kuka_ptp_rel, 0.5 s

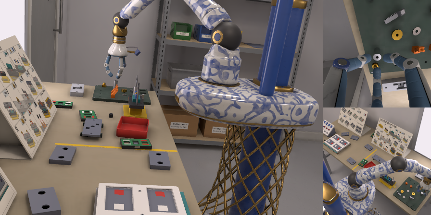R joints 58 49 15 86 -15 47 -86, 414 -396 68, 0 0 -100, 67 74 0, 29, tips 0 -22 146, 19 11 147, -19 11 146. Torso joints 576. Base. Camera 570 1261 426, -22 -93 -29, -97 20 12

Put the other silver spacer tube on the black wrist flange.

PTP_REL {A1 -0.38, A2 2.52, A3 -0.65, A4 0.00, A5 -0.60, A6 -2.55, A7 0.39}
GRIP(28.7)
SET_middle({middle_x 1.0, middle_y -0.6, middle_z 0.0})
